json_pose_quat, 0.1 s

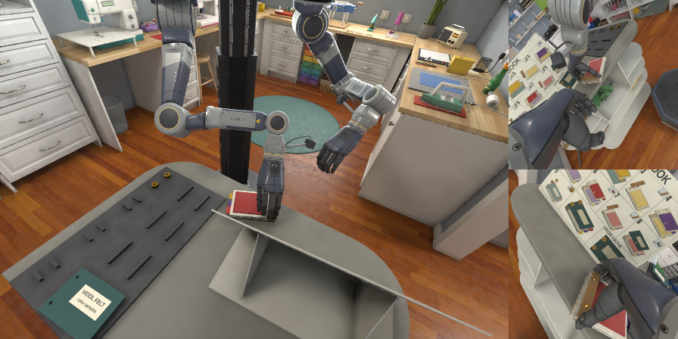R 482 26 40, 0 0 -100, 96 -28 0, 96, tips 15 -8 124, 21 102 125, 4 103 126, -13 96 122, -28 95 107. L 404 231 104, 0 0 -100, -37 93 0, 41, tips 15 -19 124, 21 -75 125, 4 -74 125, -12 -75 121, -28 -76 109. Base. Camera 901 -167 597, -70 20 -69, 21 97 7
{"right": {"position": [0.482, 0.026, 0.040], "rotation": [0.001, -0.799, -0.601, -0.001], "gripper": 0.096, "thumb": [0.015, -0.008, 0.124], "index": [0.021, 0.102, 0.125], "middle": [0.004, 0.103, 0.126], "ring": [-0.013, 0.096, 0.122], "little": [-0.028, 0.095, 0.107]}, "left": {"position": [0.404, 0.231, 0.104], "rotation": [0.002, -0.189, 0.982, -0.001], "gripper": 0.041, "thumb": [0.015, -0.019, 0.124], "index": [0.021, -0.075, 0.125], "middle": [0.004, -0.074, 0.125], "ring": [-0.012, -0.075, 0.121], "little": [-0.028, -0.076, 0.109]}, "base": [0.000, 0.000, 0.000]}

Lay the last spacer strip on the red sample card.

{"right": {"position": [0.483, 0.027, 0.035], "gripper": 0.082, "thumb": [0.015, 0.001, 0.126], "index": [0.021, 0.096, 0.126], "middle": [0.004, 0.101, 0.126], "little": [-0.027, 0.096, 0.106]}, "left": {"gripper": 0.040, "index": [0.021, -0.074, 0.125]}}
